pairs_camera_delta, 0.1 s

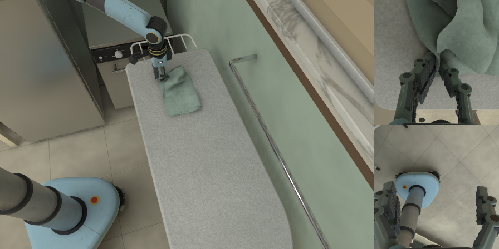R -266 513 399, -3 48 88, -46 77 -44, 104. L -107 -188 976, -2 50 87, 30 83 -47, 4. Camera 1660, 4 -48 -88

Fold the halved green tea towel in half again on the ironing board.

R: position x=+0 y=+0 z=+0 | L: position x=+0 y=+2 z=+1 rotation rx=-0.3 ry=+0.0 rz=-0.2 grip=+2
